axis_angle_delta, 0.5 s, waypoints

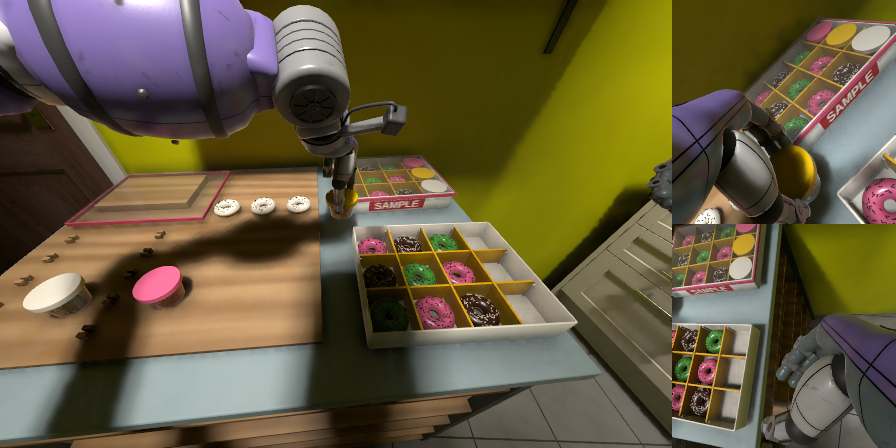R 411 -440 182, -41 68 -61, 81 -3 -59, 39, tips 15 20 124, 21 74 125, 4 74 125, -12 75 122. L 560 -40 98, 0 -1 -100, -97 26 -1, 54, tips 15 -12 124, 24 -81 126, 7 -81 125, -10 -42 58. Base. Camera 221 -6 320, 76 -5 -65, -7 -100 0

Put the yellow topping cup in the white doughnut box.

right position: 0.0 0.0 0.0; thumb: 0.0 0.0 0.0; index: 0.0 0.0 0.0; middle: 0.0 0.0 0.0
left position: -3.7 -5.6 0.1; rotation: 0.06 0.27 -0.96 1.6; gripper: 3.9; thumb: 0.1 -0.7 0.0; index: 0.0 0.3 -0.1; middle: 0.0 0.5 -0.1; ring: 0.0 -0.1 -0.1
base: 0.0 0.0 0.0
